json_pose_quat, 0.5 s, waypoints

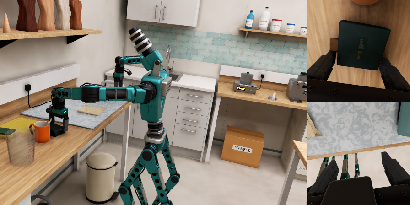R 379 -260 142, 0 -1 -100, 3 -100 1, 93. L 516 316 15, 0 0 -100, 98 -21 0, 91. Camera -297 1575 677, 20 -93 -30, -97 -24 10
{"right": {"position": [0.379, -0.260, 0.142], "rotation": [0.004, 1.000, 0.014, 0.000], "gripper": 0.093}, "left": {"position": [0.516, 0.316, 0.015], "rotation": [0.000, -0.777, -0.630, 0.000], "gripper": 0.091}}

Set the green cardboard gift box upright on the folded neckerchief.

{"right": {"position": [0.379, -0.260, 0.141], "rotation": [0.004, 1.000, 0.015, -0.001]}, "left": {"rotation": [0.001, -0.777, -0.629, 0.000], "gripper": 0.082}}
